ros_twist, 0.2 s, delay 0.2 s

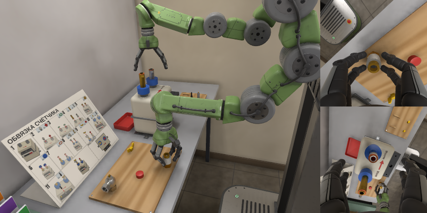R 606 -104 1022, 0 1 -100, -94 -34 0, 126, tips 18 -74 146, 18 73 146, -18 75 147, -18 -74 147. L 424 216 750, 0 0 -100, 64 77 0, 33, tips 18 25 147, 18 -24 147, -18 -25 146, -18 25 147. Base. Camera 147 891 1370, 35 -81 -46, -93 -36 -7

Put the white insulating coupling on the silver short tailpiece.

right_twist: {linear: {x: 0.000, y: 0.000, z: 0.000}, angular: {x: 0.00, y: 0.00, z: 0.00}}
right_gripper: {position: 0.126}
right_thumb: {thumb_x: 0.000, thumb_y: 0.000, thumb_z: 0.000}
right_index: {index_x: 0.000, index_y: 0.000, index_z: 0.000}
right_middle: {middle_x: 0.000, middle_y: 0.000, middle_z: 0.000}
right_ring: {ring_x: 0.000, ring_y: 0.000, ring_z: 0.000}
left_twist: {linear: {x: 0.000, y: 0.000, z: 0.000}, angular: {x: 0.00, y: 0.00, z: 0.00}}
left_gripper: {position: 0.016}
left_thumb: {thumb_x: 0.000, thumb_y: -0.017, thumb_z: 0.001}
left_index: {index_x: 0.000, index_y: 0.022, index_z: 0.001}
left_middle: {middle_x: 0.000, middle_y: 0.026, middle_z: 0.000}
left_ring: {ring_x: 0.000, ring_y: -0.020, ring_z: -0.002}
cmd_vel: {linear: {x: 0.000, y: 0.000}, angular: {z: 0.00}}
